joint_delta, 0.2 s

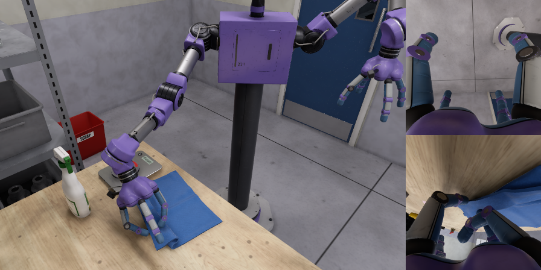R joints 59 18 33 66 -95 -107, 838 -372 25, 35 40 -85, -52 83 18, 34, tips 0 -29 177, -25 0 113, 0 24 179, -140 0 160. L joints -1 137 118 -70 81 -93, 444 406 299, 0 0 -100, 0 -100 0, 195, tips 0 110 179, 110 0 179, 0 -110 179, -110 0 179. Camera 1447 -177 816, -82 -4 -57, -5 100 0

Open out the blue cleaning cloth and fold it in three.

R501500499499500500489t500505503i500500500m500494500
